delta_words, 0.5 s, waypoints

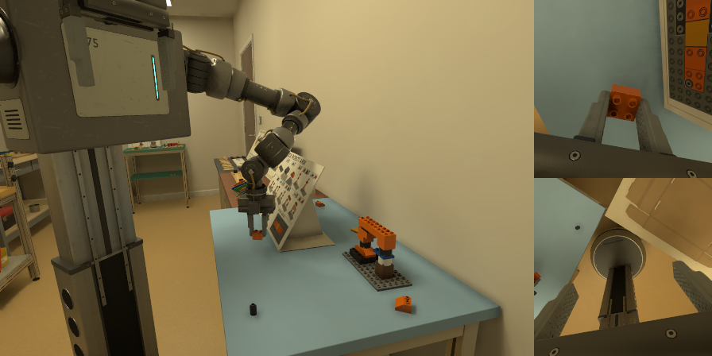R -183 -48 411, 0 100 0, -54 0 -84, 110. L -42 380 853, 0 100 -1, 98 0 -19, 31. Camera 439, -1 23 97, 100 3 0

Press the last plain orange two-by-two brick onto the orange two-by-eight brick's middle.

R right 0 L right 155 up 84 near 104 ccw 13 close 11
